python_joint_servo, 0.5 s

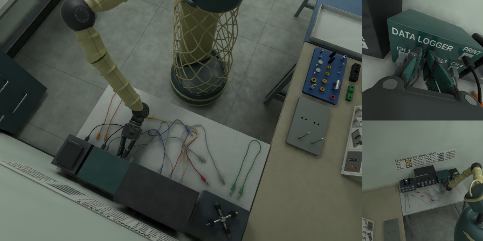R joints 100 69 26 96 -7 63 142, 698 -762 65, 68 -65 -33, -69 -72 0, 15. Torso joints 832. Base. Camera 983 -580 1175, -30 13 -95, 34 94 2
arm.servo_j([1.751, 1.203, 0.456, 1.683, -0.125, 1.106, 2.481])
arm.gripper.move(0.015)
torso.move(0.832)
base.move(0.000, 0.000, 0.000)

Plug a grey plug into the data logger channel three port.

arm.servo_j([1.760, 1.209, 0.452, 1.701, -0.126, 1.123, 2.468])
arm.gripper.move(0.028)
base.move(0.000, 0.000, -0.001)
